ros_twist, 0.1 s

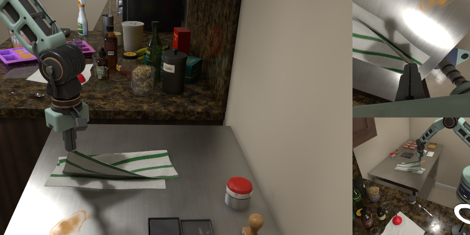R 372 -493 86, 0 -1 -100, -100 3 0, 0. Camera -46 -1138 576, 70 55 -45, 64 -77 6

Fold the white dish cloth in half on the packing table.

twist: {linear: {x: 0.000, y: 0.000, z: 0.000}, angular: {x: 0.00, y: 0.00, z: 0.00}}
gripper: {position: 0.000}
